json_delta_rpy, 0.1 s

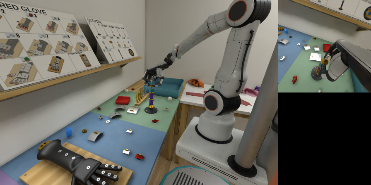R 489 -91 972, -3 31 -95, 100 9 0, 16, tips 25 40 154, 25 90 157, 9 64 90, -15 61 80, -32 59 73. Base. Camera 39 668 1281, 55 -75 -37, -81 -59 0

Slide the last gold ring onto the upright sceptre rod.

{"arm": {"position": {"x": -0.7, "y": -0.3, "z": -5.3}, "grip": 0.00, "thumb": {"thumb_x": 0.0, "thumb_y": 1.4, "thumb_z": -0.2}}}
